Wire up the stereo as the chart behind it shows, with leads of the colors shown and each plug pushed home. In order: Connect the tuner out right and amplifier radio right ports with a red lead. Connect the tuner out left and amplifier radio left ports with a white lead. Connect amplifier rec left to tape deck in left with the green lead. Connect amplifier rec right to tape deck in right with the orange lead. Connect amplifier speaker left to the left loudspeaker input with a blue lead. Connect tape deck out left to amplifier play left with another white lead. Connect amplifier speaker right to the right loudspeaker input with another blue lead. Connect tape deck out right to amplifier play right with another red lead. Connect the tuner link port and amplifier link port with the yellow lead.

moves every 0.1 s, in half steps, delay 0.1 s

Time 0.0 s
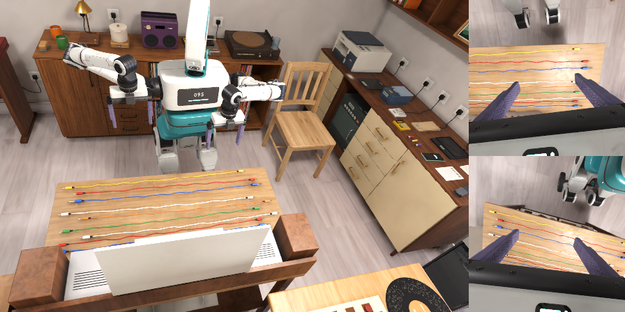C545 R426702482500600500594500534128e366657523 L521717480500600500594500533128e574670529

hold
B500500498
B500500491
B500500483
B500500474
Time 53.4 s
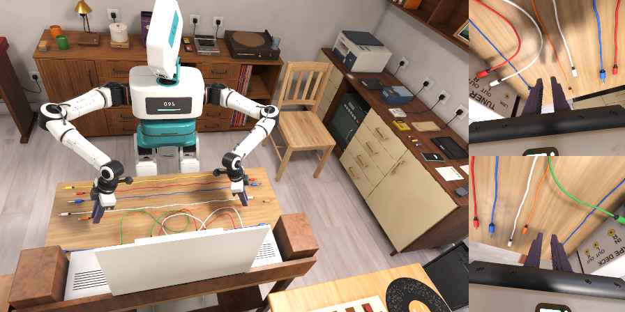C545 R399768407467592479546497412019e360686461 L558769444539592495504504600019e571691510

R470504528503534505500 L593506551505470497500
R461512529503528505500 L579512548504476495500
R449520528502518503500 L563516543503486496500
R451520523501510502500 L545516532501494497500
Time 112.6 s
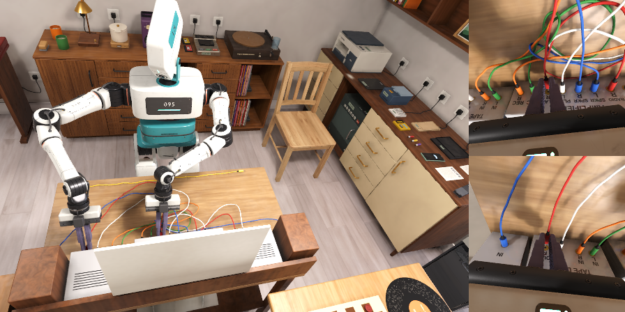C545 R401774377509591459598500522011e351696464 L466774398501590457597510523010e518701479

R502500492 L501500490
R501498490 L501500490
R501500490 L501500490
R503500489 L502498487
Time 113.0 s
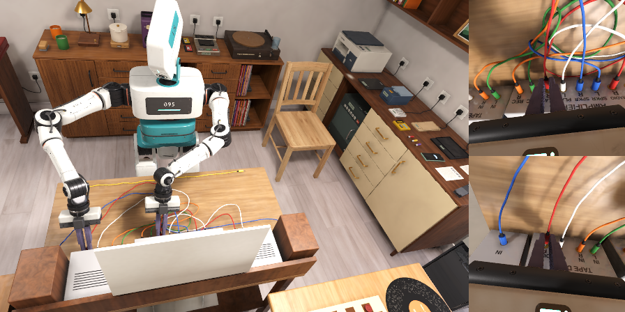C545 R402774375509591460598500522011e353696463 L466775396501591458597510523010e517702479

R505500488e512494493 L503500485
R507500487 L502500483
R506498485 L503500485
R506498485497498499500 L504500482
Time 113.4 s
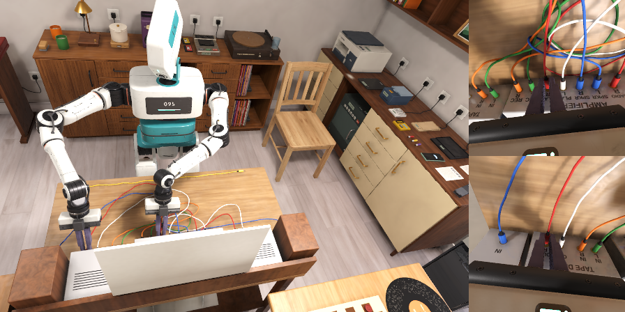C545 R402774374509591460598500522011e355696462 L467775395501591458597510523010e515703479

R506498483 L504500479
R506500483 L503500477
hold
hold
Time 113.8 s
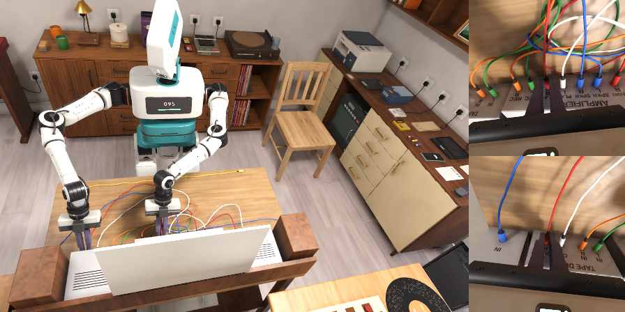C545 R402774373509591460597500522011e357696461 L467775393501591459597510523010e513703479

R506498490
hold
R505498493 L501500490
R504500500e497500499 L500500500e516488500
R504500503 L498500505
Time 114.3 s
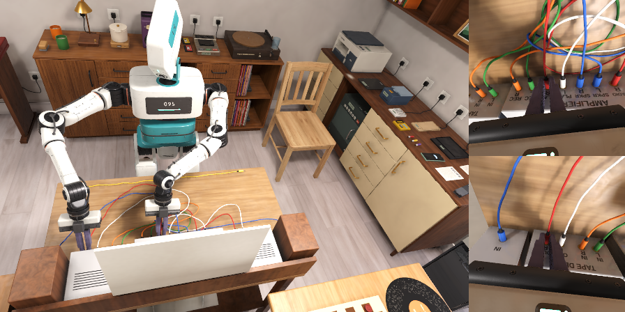C545 R402774372509591460598501522011e357696461 L467775393501591458597510523010e514703479

hold
L498500505
R504498503
hold
L500500500500500500500
hold
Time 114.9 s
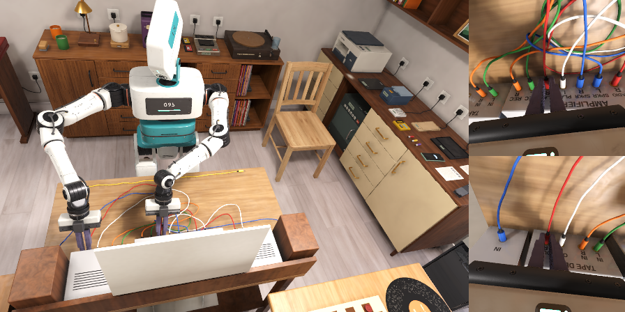C545 R402774372509591459598500522011e355696462 L467775393501590456597510522010e515702479

hold
hold
R502498503500500500514 L501500502500500500515
R502498503500500500509 L501500502500500500509
hold
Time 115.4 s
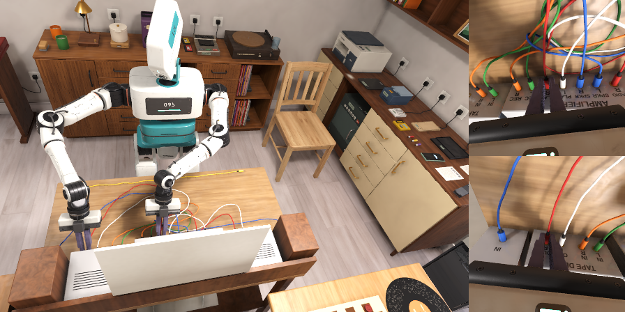C545 R402774372509591459598501522011e356696462 L467775393500590457597510522010e515702479

hold
hold
R500502500
R499496503 L499492503
R497482511 L499478514
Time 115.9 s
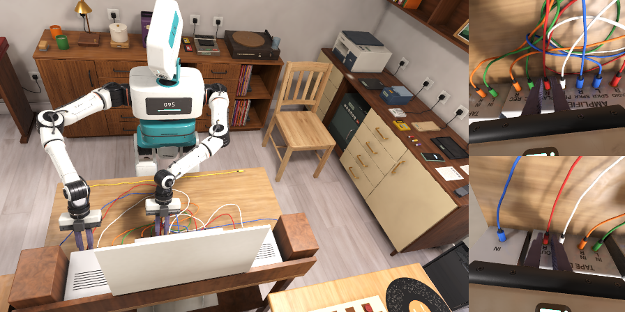C545 R403774373509591459598500522020e355696462 L467775394500590457597510522019e515702479

R492466523500502500500 L502464529500498500500
R487454539500508500500 L513456543502494499500
R481456552502516499500 L528458558502486499500
R473476554502526499500 L549474571502474499500e560460517
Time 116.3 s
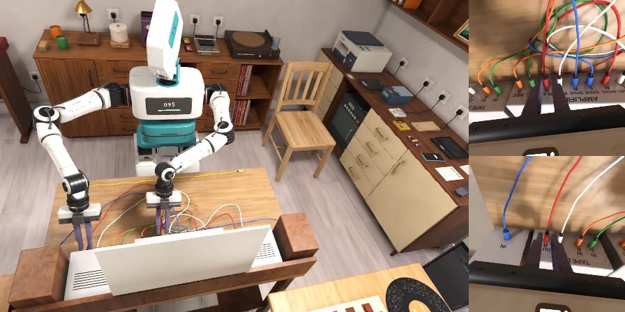C545 R401767378508591459598501520020e351692465 L468768399502590457596510524019e521696480

R468494554500534500500 L566492578504466500500e562464521
R468502554500536500500 L573504578504462500500
R468504554500536500500 L575506577503460498500
R469506552502536499500 L573510574505460497500
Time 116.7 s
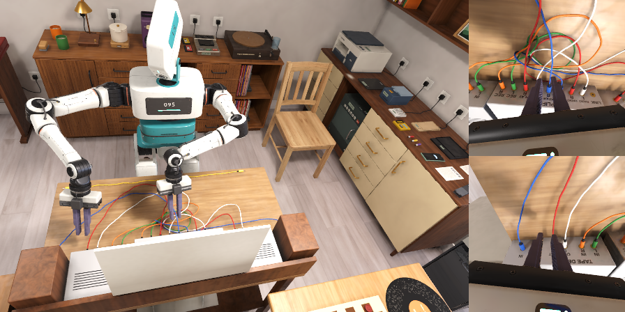C545 R395764390499590457600500497020e343690471 L481765415511591459588510546019e535689484

R469506552502536499500 L570508568505462497500
R469506552501538502500 L568506569503462498500e539488522
R469506552501538502500 L568506572503462498500e541484525
R471506551500536500500 L566504573503462498500
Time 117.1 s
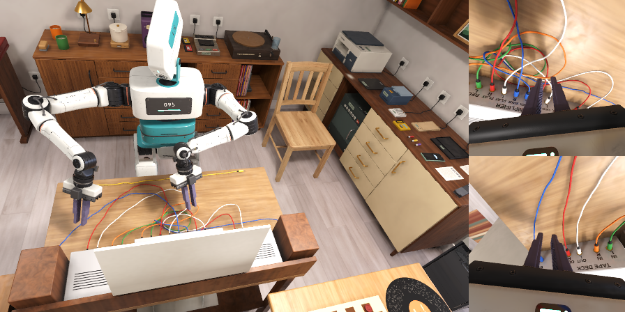C545 R388765401487590459595500469020e339690475 L496766431523591465572508569019e545687489

R471506551502536499500 L563504572505462497500
R471504551502536499500e492494511 L564504574506460499500
R471502551500536500500e491494512 L565504576503460498500
R472502552501536502500 L567504575503462498500
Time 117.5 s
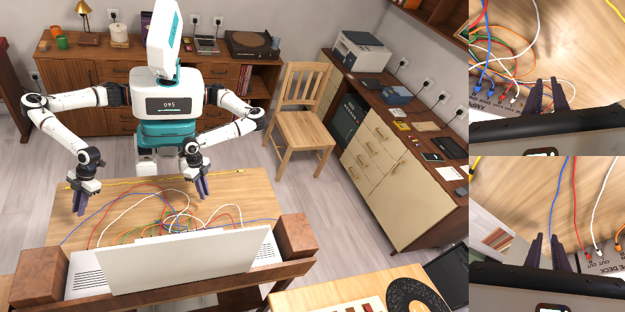C545 R381767412477591465583499445020e336690478 L510767447532592475550506586019e554686495

R472504552503538501500 L564502574503462498500
R472504552502538499500 L562504575503462498500
R472504552500536500500 L561502576505462497500e538498539
R472506552501536502500 L561502576505462497500e541496546
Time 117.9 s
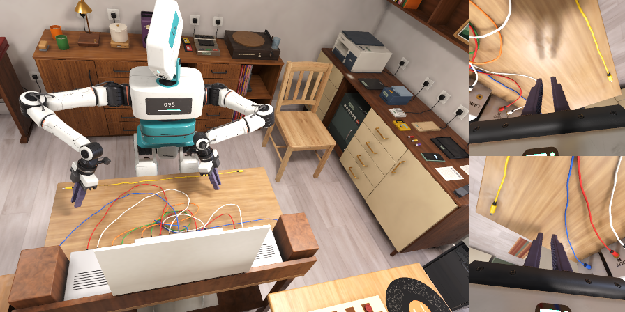C545 R375767423468591472565499424020e333691481 L524767463538591487523504597019e564686503

R470506553501536502500 L563502577503462498500
R469504556502536499500 L566504578503462498500
R467504560502536499500 L564506581503464498500
R463508564500534500500 L563508584503468498500
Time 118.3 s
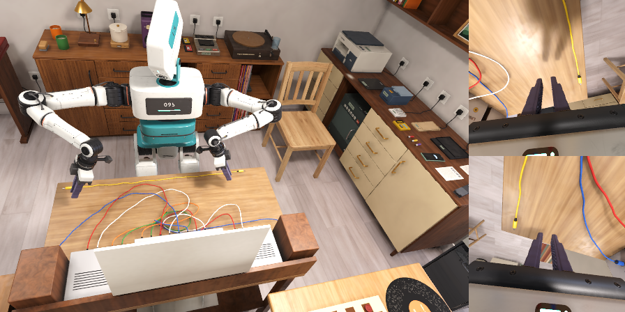C545 R368768435462591482542499409020e330693485 L538768480541591500495502600019e574687515

R458512565501528502500 L560510583503474498500
R454514558501518502500 L548514574502484499500
R456516545 L534516561502492499500e524516564
R465514531500502500500 L521514546e513510543
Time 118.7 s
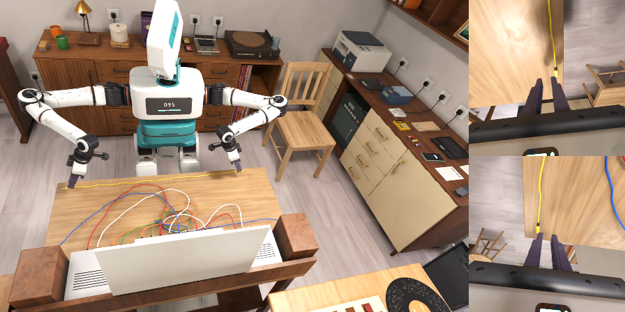C545 R359770449459591490522499403020e324698494 L550770498540591509476501597019e583692533

R476508518 L511510528
R489504509
hold
L500500500
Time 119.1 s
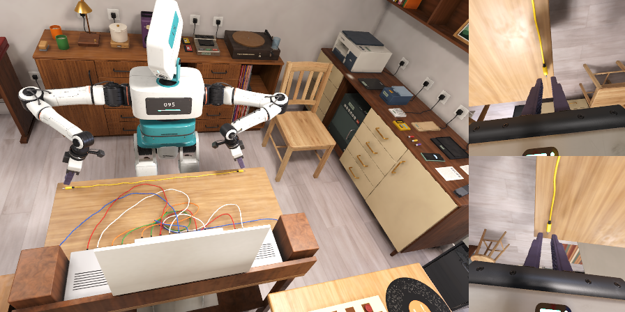C545 R354772454459591490521499402020e320702502 L553772505540591510475500597019e585694540

hold
R500504500 L500506500
R500518496502498499500 L499520498
R499532494503496501500 L499534498
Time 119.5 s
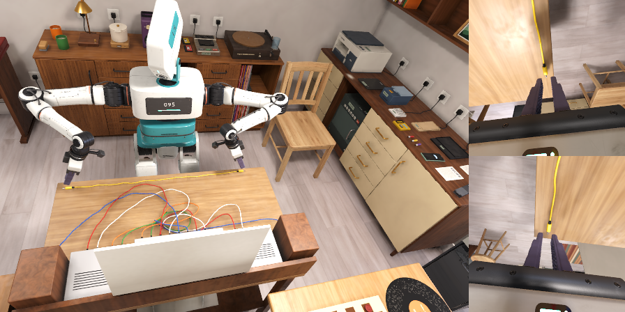C545 R354773454459591490521499402020e320702502 L553773505541591510475500597019e585694540

R497540495503496501500 L501542497
R497542499500496500500 L500544496500502500500
R499534498 L498536497
R500524500 L499524498
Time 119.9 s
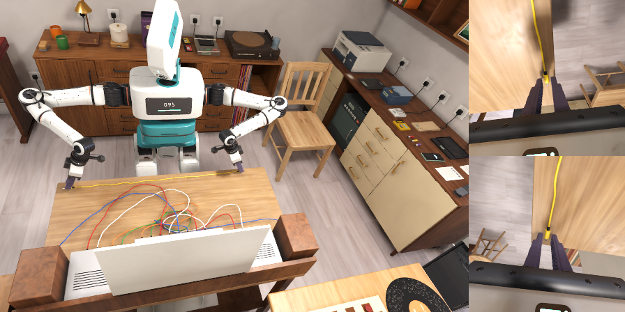C545 R353781453459591491524501403020e321702500 L553781504541591511475500597019e585697536

R500512500 L500512500500500500500
hold
hold
R500502500502500499481 L500504500500500500481
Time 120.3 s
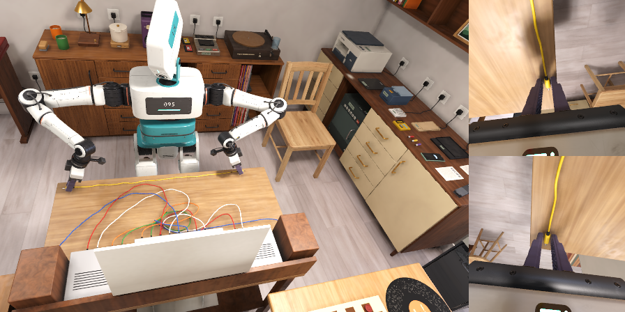C545 R353784453459591490524500403020e321702500 L553784504541590511476500597019e585698535

hold
hold
R500502500500500500500
hold
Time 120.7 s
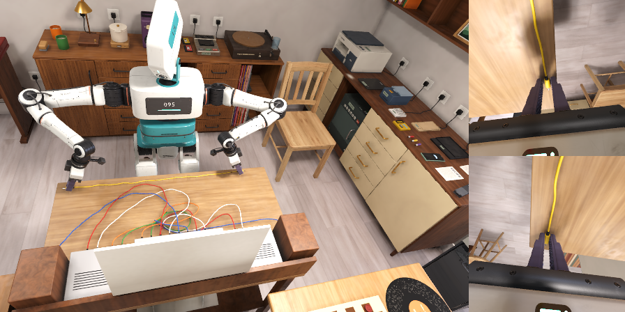C545 R353784452459591490525501403011e321702500 L553784504542590511476500597019e584698535

hold
hold
hold
hold
hold
